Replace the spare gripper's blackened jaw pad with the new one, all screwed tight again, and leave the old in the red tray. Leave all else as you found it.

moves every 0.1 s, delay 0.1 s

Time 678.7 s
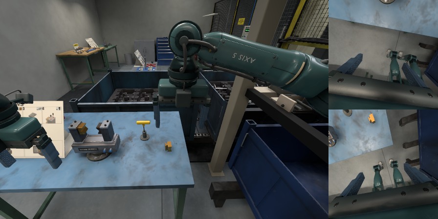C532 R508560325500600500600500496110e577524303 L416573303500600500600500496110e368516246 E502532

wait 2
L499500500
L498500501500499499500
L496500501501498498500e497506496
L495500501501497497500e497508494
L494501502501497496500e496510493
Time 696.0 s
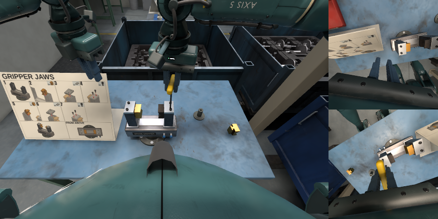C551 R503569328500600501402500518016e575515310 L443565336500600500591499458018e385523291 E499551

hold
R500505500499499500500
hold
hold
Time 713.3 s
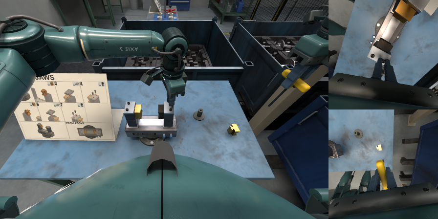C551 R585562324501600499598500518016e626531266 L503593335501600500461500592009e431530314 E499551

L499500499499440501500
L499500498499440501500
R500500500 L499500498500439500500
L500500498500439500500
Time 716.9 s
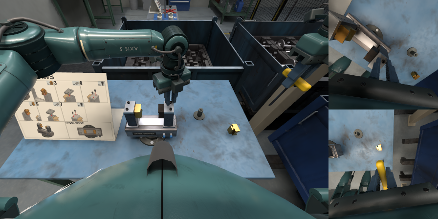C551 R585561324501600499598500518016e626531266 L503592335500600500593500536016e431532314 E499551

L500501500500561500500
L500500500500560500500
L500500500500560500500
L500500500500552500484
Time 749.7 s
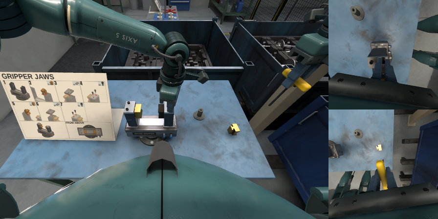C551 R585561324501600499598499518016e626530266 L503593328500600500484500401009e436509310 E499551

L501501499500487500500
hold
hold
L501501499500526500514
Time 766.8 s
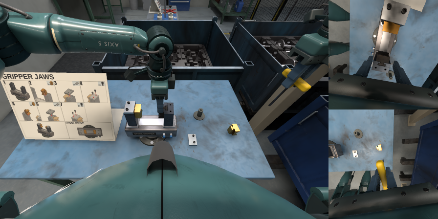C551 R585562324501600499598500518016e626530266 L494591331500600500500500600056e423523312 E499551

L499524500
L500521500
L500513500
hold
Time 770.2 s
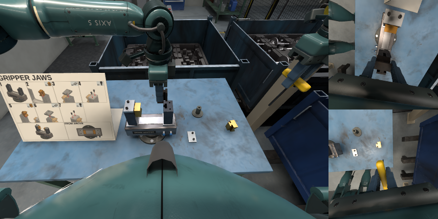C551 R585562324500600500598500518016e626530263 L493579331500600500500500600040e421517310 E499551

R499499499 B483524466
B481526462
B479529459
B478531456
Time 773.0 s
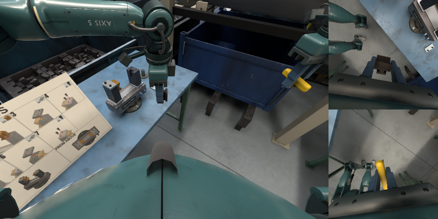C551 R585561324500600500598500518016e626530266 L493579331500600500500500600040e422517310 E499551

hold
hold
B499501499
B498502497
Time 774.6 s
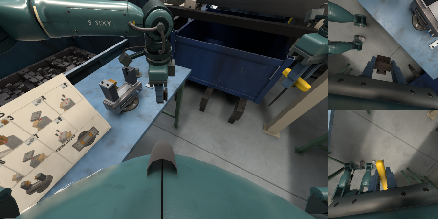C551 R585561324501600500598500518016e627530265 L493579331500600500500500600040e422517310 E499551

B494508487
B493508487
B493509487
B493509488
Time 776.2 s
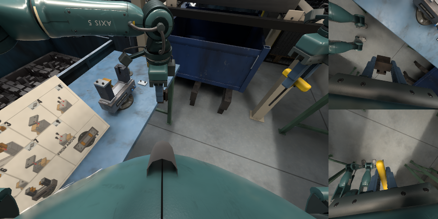C551 R585561324501600500598500518016e626530265 L493579331500600500500500600040e422517310 E499551

B498503496
B498503497
hold
B499501499
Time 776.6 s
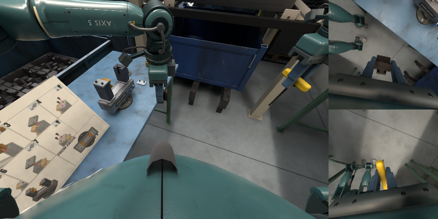C551 R585562324500600500598500518016e626530265 L493579331500600500500500600040e422517310 E499551

hold
hold
hold
hold
hold
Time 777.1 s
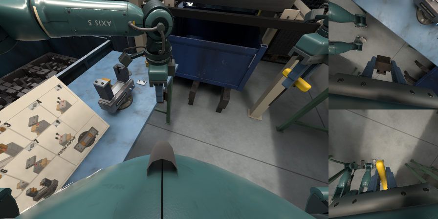C551 R585562324501600500598500518016e626530265 L493579331500600500500500600040e422517310 E499551

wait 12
L497498500500499500500
L481495500500492500500
L463491501500485500500
L447488501500478500500
L438486499500474500500
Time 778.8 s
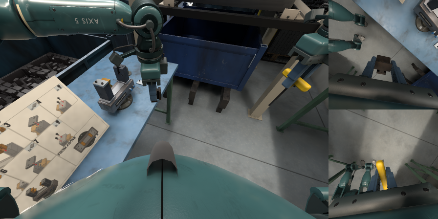C551 R585562324500600500598500518016e626530265 L485578332500600500489500599040e414516308 E499551

L435486498500472500500
L433487499499472500500e452497465
L431488501499472500500e456499463
L431487503500471500500e460503462
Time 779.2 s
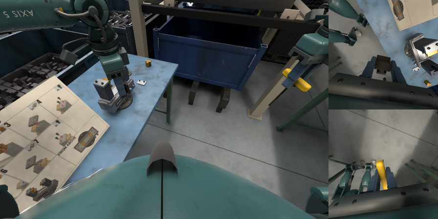C551 R585561324500600500598500518016e626530265 L458572332501600500451500587040e392515295 E499551

L430487505500471501500e466506463
L429487506500472501500e471507464
L429486505500472501500e476507466
L429486503500471500500e480507469
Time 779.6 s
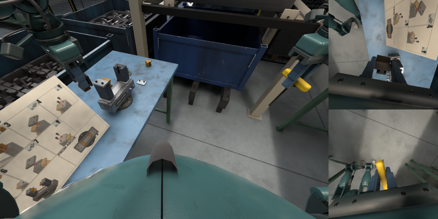C551 R585562324500600500598500518016e626530265 L429567333501600500420500559040e377518279 E499551

L430487502500472500500e484507473
L430488503500472501500
L431490501500471501500
L432495498500469501500
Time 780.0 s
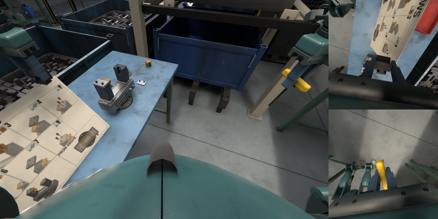C551 R585562324501600500598500518016e627530265 L399562335501600500402500521040e370521267 E499551

L434505492500468500500
L436516486500468500500
L441527479499468501500
L448535475500469501500
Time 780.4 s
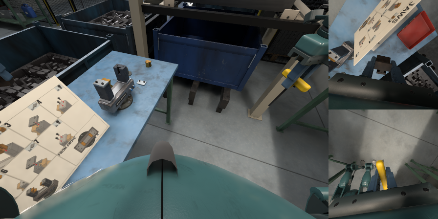C551 R585562324500600500598500518016e626530265 L370565331501600500403501475040e366526258 E499551

L456543472500471501500
L462548469500474501500
L467550467500475500500
L470550466500475500500
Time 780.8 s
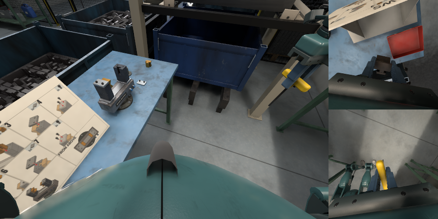C551 R585562324500600500598500518016e627530265 L349586318500600500426500433040e362536242 E499551

L469550467500475500500
L468549470500476501500e500510483
L474540477500480501500e500507491
L483528484500485500500e500503496
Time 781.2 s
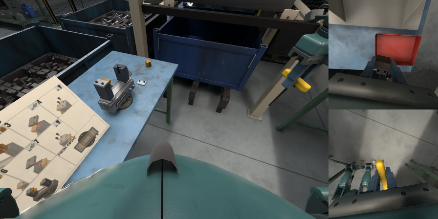C551 R585561324501600500598500518016e626530266 L337605306500600500451500413040e362538236 E499551

L491514492500492500500e500500499
L495506496
hold
hold
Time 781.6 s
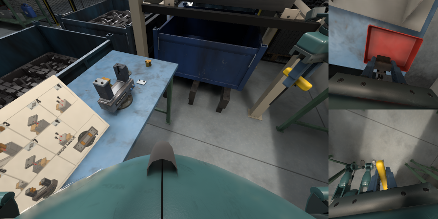C551 R585561324501600500598499518016e626530266 L332612301500600500464500407040e362539235 E499551

hold
hold
L500519502
L501539503
L500546501500500501500
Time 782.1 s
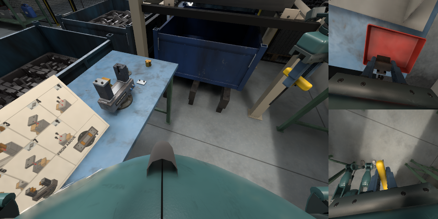C551 R585561324500600500598500518016e626530266 L332618302500600500464500407040e362539237 E499551

L499541499
L499529498
L500518499
L500509500
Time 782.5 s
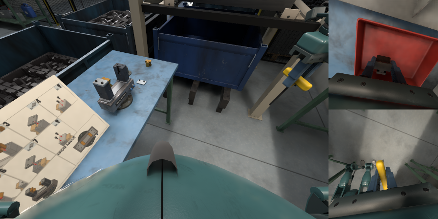C551 R585561324501600500598500518016e626530266 L332634302500600500464500407040e362539245 E499551

L499503500
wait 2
L500500500
hold
L500501500500500500518
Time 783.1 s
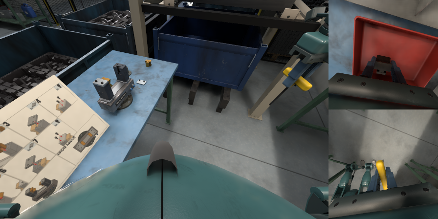C551 R585561324501600500598500518016e626530266 L331635302500600500464500407040e363540246 E499551

hold
hold
hold
L500497500
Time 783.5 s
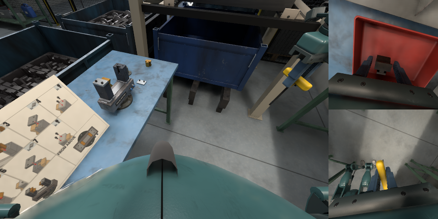C551 R585561324501600500598500518016e626530266 L331636302500600500464500407058e363540247 E499551

L499482501
L499464502
L501452501
L505447501500499500500
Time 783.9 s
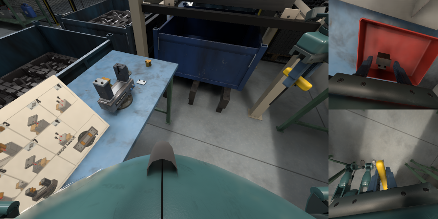C551 R585561324501600500598500518016e626530266 L331628302500600500464500407058e362539242 E499551

L510442506500498500500
L513437512500497500500
L516436515499496500500
L518438517499496499500
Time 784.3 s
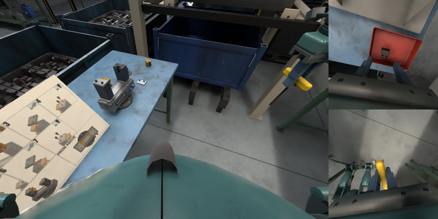C551 R585561324501600500598499518016e626530266 L335603305499600501466501406058e362538235 E499551

L523442522500496499500
L529448528500495500500
L536455534499495500500
L541462538499495499500
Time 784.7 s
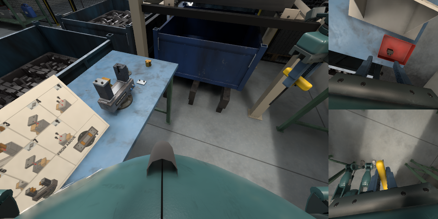C551 R585561324501600500598499518016e626530266 L344578314499600501473501404058e362536241 E499551

L545467540500494499500e508483540
L545471539500494500500e510481539
L537476532500495500500
L526485522500497500500
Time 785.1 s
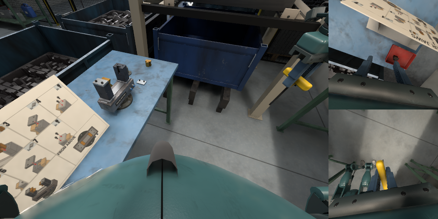C551 R585561324501600500598499518016e626530266 L363563330499600500481500402058e365529258 E499551

L513492512
L505496505
hold
hold
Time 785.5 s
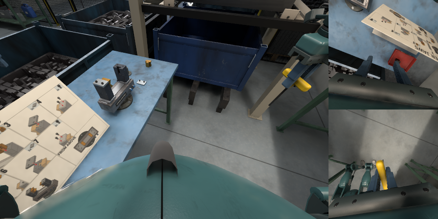C551 R585561324500600500598500518016e626530266 L370559337499600500484500401058e368527265 E499551

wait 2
B501498502
B503496505
B505493507
B507491509
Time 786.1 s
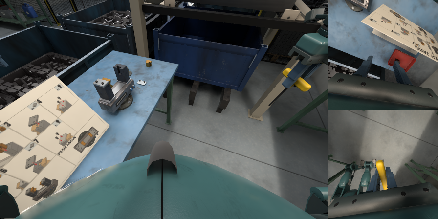C551 R585561324501600500598499518016e626530266 L370559337499600500483500401058e368527265 E499551

B509489512
B510487514
B511485516
B513483518
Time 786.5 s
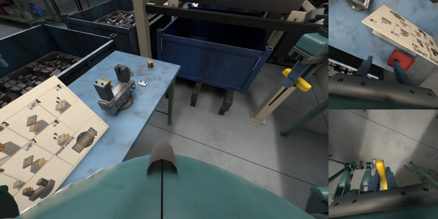C551 R585561324501600500598499518016e626530266 L370559337499600500483500401058e368527265 E499551

B515481521
B516479523
B517477525
B519475527
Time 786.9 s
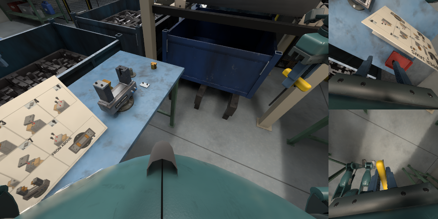C551 R585561324501600500598499518016e626530265 L370559337499600500483500401058e368527265 E499551

B521474528
B522472530
B523471532
B524469534
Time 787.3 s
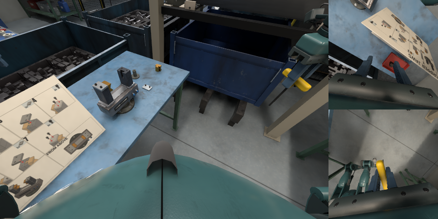C551 R585561324501600500598499518016e626530266 L370559337499600500483500401058e368527265 E499551

B525468535
B526466536
B527465538
B528464539
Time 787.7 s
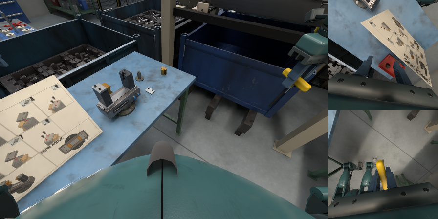C551 R585561324501600500598499518016e628530269 L370559337499600500483500401058e369527264 E499551

B529464540
B530463541
B530462542
B531461542
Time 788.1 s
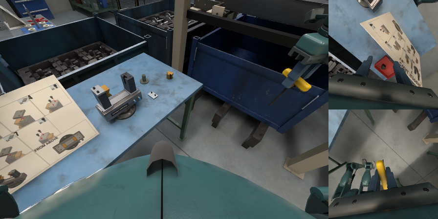C551 R585561324501600500598500518016e626530266 L370559337499600500483500401058e368527265 E499551

B531461542
B531461543
B531461544
B532460544
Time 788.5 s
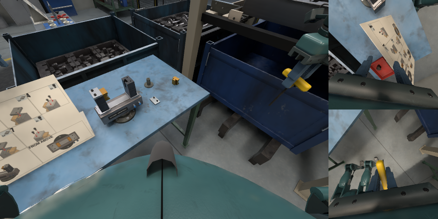C551 R585561324500600500598500518016e626530266 L370559337499600500483500401058e368527265 E499551

B532460544
B532460543
B531461543
B531461543
